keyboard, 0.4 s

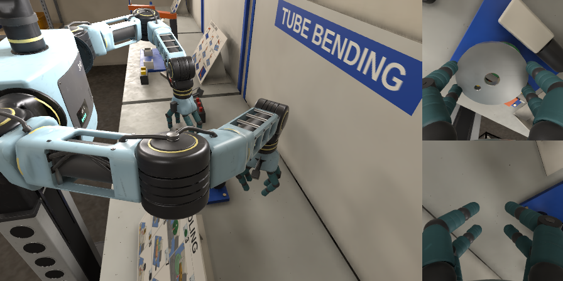R 133 524 477, 0 100 0, -94 0 34, 32, tips 18 -24 131, 19 24 131, -19 24 131, -19 -24 131. L -85 521 727, -1 100 0, 75 1 -67, 86, tips 19 50 131, 19 -52 131, -19 -52 132, -19 51 132. Base. Camera 685, 1 62 79, 100 -2 0

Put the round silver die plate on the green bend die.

L> d1 f20 s20 e17 x15
